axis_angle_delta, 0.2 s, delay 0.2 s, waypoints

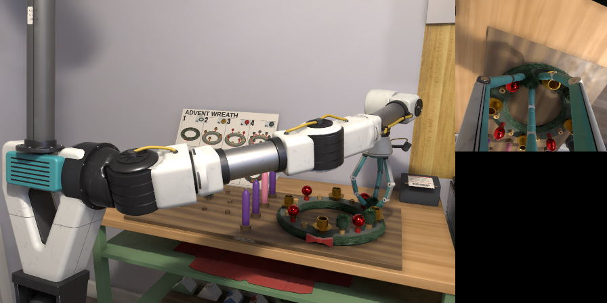R 642 -615 924, 0 0 -100, -98 20 0, 34, tips 0 -23 198, 20 12 199, -19 13 199. Base. Camera -540 -656 1371, 89 38 -25, 39 -92 -1

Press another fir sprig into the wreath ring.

position: 0.0 0.0 -0.1; gripper: 3.7; thumb: 0.0 -0.1 0.0; index: 0.2 0.1 0.0; middle: -0.2 0.1 0.0
base: 0.0 0.0 0.0
